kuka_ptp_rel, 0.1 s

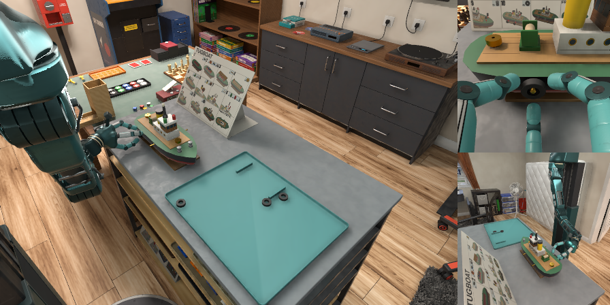R joints -77 21 56 -108 -47 -124, 403 451 907, 95 -2 -31, -17 -86 -48, 39, tips 0 -27 152, 24 14 153, -24 14 152. Torso joints 706. Base. Camera 42 -527 1586, 52 58 -63, 75 -67 0

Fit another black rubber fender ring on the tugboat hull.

PTP_REL {A1 -0.52, A2 -0.21, A3 0.80, A4 0.76, A5 -0.31, A6 -0.96}
GRIP(39.8)
